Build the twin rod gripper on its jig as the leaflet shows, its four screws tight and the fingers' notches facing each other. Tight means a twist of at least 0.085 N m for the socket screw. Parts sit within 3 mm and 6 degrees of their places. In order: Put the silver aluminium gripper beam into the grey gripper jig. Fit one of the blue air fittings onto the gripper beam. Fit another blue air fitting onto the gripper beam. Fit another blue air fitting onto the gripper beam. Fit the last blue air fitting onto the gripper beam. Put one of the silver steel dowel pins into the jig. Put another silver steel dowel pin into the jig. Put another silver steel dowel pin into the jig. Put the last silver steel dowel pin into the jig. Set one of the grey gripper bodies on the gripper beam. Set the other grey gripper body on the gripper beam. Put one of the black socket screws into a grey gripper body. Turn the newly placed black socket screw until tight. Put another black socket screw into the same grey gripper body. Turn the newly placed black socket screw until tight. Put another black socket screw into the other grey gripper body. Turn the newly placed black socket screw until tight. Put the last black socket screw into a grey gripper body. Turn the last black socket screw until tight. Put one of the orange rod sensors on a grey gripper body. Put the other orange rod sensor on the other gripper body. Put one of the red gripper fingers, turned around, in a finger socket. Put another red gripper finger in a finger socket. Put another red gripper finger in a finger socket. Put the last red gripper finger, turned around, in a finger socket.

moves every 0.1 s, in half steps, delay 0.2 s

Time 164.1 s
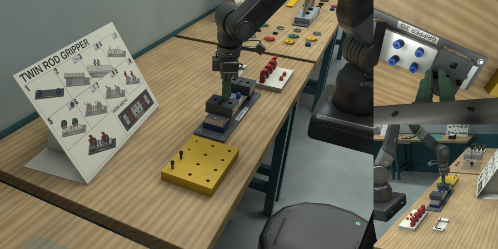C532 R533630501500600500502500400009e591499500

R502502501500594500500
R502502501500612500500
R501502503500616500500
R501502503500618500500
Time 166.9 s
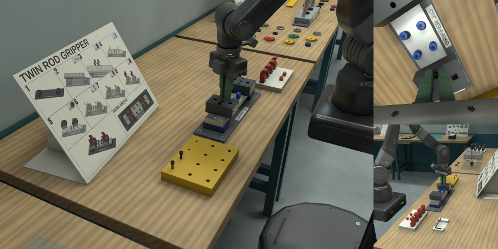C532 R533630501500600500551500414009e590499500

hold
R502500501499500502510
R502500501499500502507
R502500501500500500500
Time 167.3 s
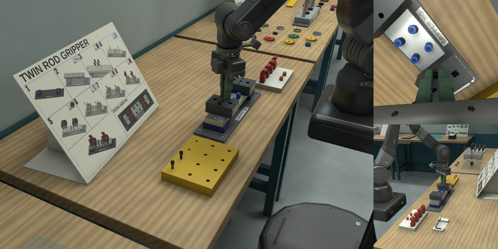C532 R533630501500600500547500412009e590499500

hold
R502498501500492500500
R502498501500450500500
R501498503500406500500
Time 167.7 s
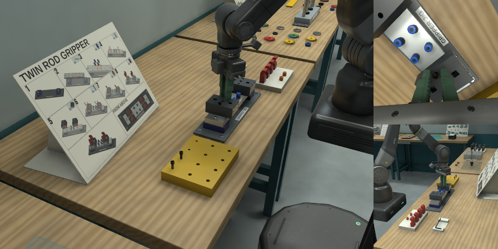C532 R533631501500600500549500413016e590499499

R501498503500388500500
R502498501500384500500
R502498501500384500500
R502498501500384500500
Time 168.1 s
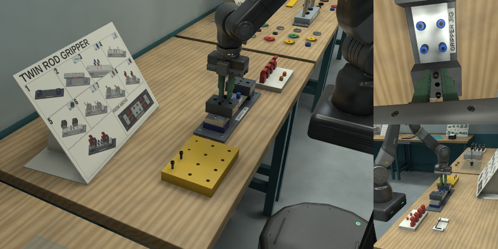C532 R533630501500600500597500474016e590499499

R502498501500384500500
R502498501500384500500
R502500501500384500500
R502500501500384500500
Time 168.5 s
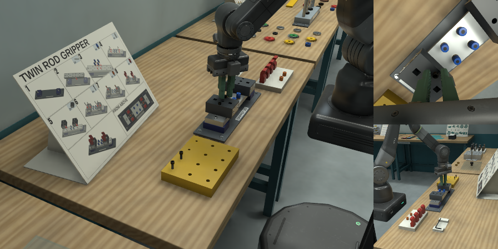C532 R533630501500600500581500559016e591499499

R502498501498384499500
R501498503498384499500
R501498503500384500500
R502498501501384503500
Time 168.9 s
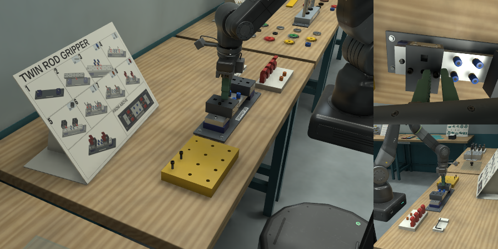C532 R533630501500600500505500600016e590499500

R502498501499384502500
R502498501500384500500
R502498501500384500500
R502498501500384500500
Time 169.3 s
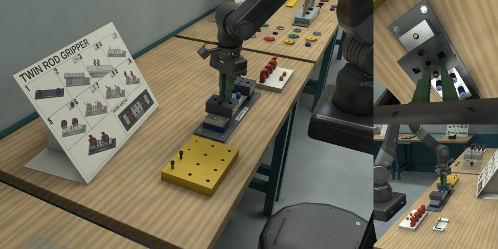C532 R533630501500600500425500566016e591499500

R501498503500384500500
R501500503500384500500
R502500501499384502500
R502498501499384502500
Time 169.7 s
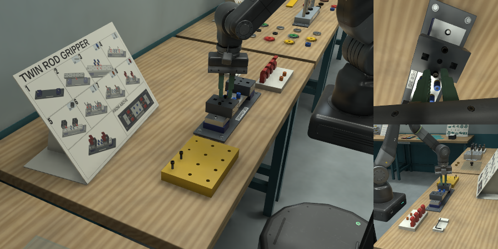C532 R533630501501600500401500483016e590499500

R502498501499384502500
R502498501500384500500
R502498501502384501500
R502498501499390502500
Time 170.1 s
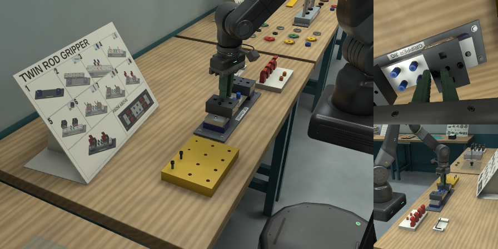C532 R533630501500600499442500419016e591499500

R504498501500432500500
R501498503500478500500
hold
R502500501
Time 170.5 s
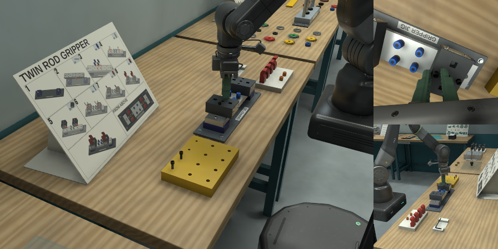C532 R533630501500600500502500400016e591499500

R502500501500500500485
hold
R502498501
hold
R504498501500508500500
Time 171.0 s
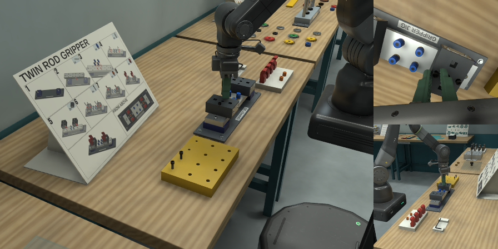C532 R533630501500600500502500400009e591499500

R504498501500550500500
R504498501500594500500
R504498501500614500500
R504498501500616500500
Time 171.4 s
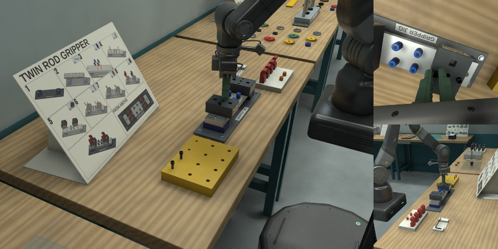C532 R533630501500600500475500403009e591499500

R502498501500616500500
R502498501500616500500
R502498501500616500500
R502498501500616500500
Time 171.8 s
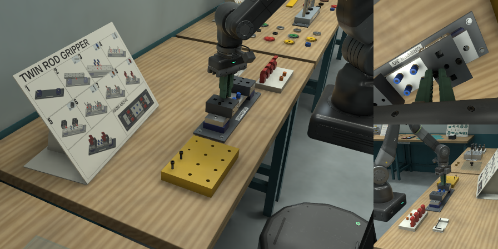C532 R533630501500600500409500458009e591499500

R502498501500616500500
R502498501500616500500
R502498501500616500500
R502498501500616500500
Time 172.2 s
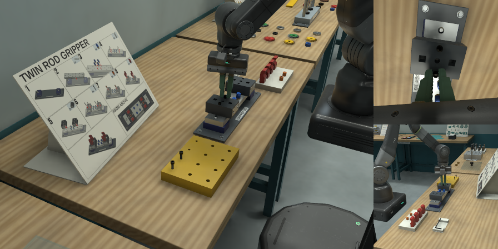C532 R533630501500600500406500534009e591499500

R502498501500616500500
R502498501500616500500
R502498501500616500500
R502498501500616500500
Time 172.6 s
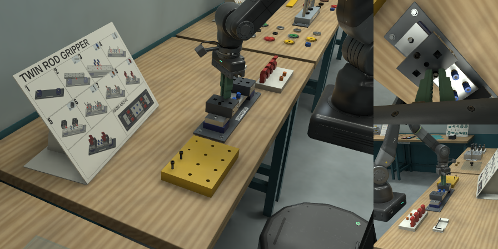C532 R533630501500600500479500598009e591499499

R502498501500616500500
R501498503500616500500
R501498503500616500500
R501498503500616500500
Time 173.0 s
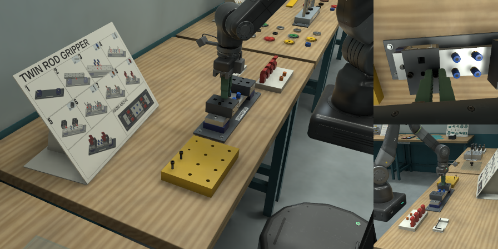C532 R533630501500600500563500578009e591499499

R501498503500616500500
R501498503500616500500
R501498503500616500500
R501498503500616500500
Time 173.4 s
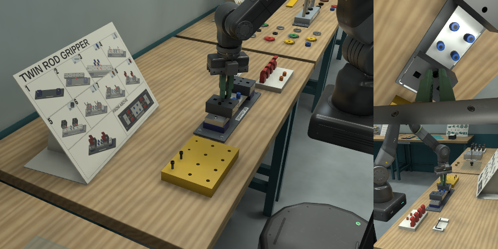C532 R533630501500600500600500500009e590499500

R502498501500616500500
R502498501500608500500
R504498501500568500500
hold
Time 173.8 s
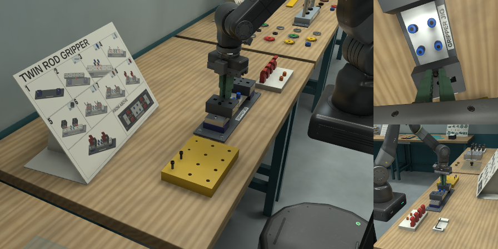C532 R533630501500600499563499423009e590499500

hold
R504498501500500500500
hold
R504498501500500500510
R504498501500500500506
hold
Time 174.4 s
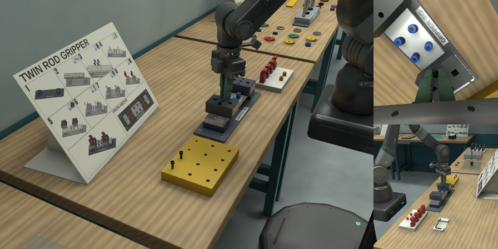C532 R533630501500600499547500412009e591499500

hold
R499498502500492500500
R499500502500450500500
R502500501500406500500
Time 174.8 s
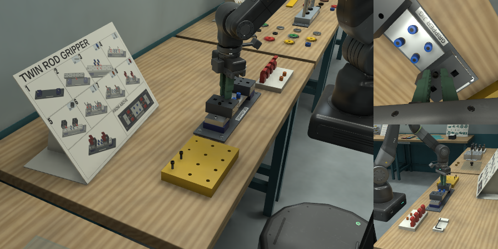C532 R533630501500600500549500413015e591499500

R502498501500388500500
R502498501500384500500
R502500501499384502500
R504500501499384502500
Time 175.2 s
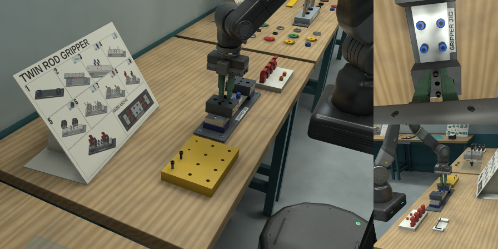C532 R533630501500600500597500474015e590499500

R504498501500384500500
R502498501500384500500
R500498500500384500500
R501498503500384500500
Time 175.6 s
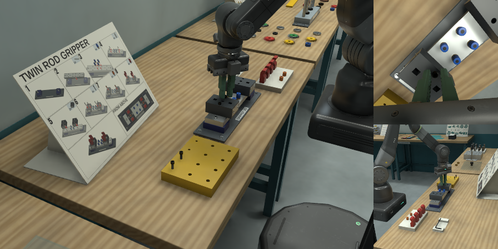C532 R533630501500600500587500549015e591499500

R502500501500384500500
R502500501500384500500
R502498501500384500500
R501498503499384502500
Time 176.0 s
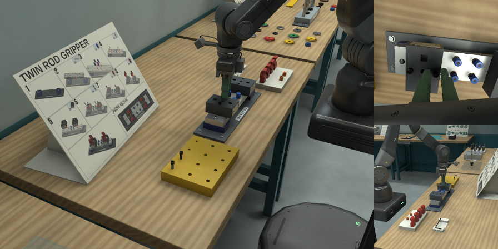C532 R533630501500600500516500599015e591499500

R502498501499384502500
R502500501500384500500
R502500501500384500500
R501498503500384500500
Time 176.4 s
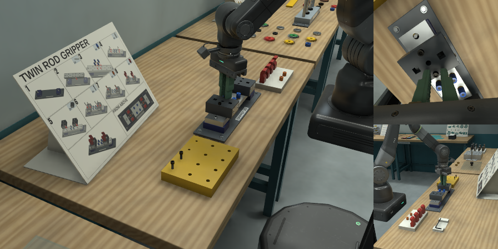C532 R533630501500600499425500566015e591499500

R502498501502384501500
R502498501499384502500
R502500501499384502500
R501500503500384500500
